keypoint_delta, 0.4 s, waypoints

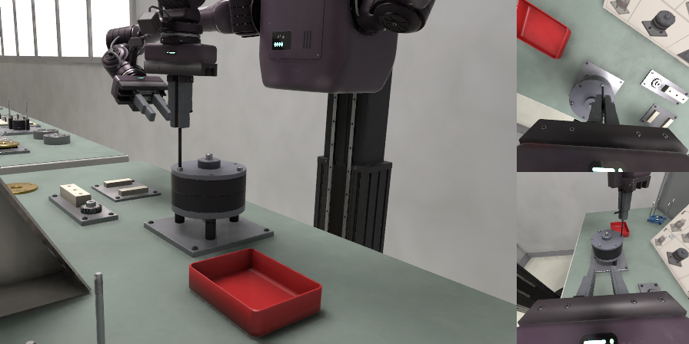R -205 101 960, 57 47 -67, -76 0 -65, 28. L -126 87 751, 0 100 -1, -90 0 44, 5. Base. Camera 293, 1 22 98, 100 -4 0

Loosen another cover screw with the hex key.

R499502500501498500501498500 L500502500503499496497499505 B500500500
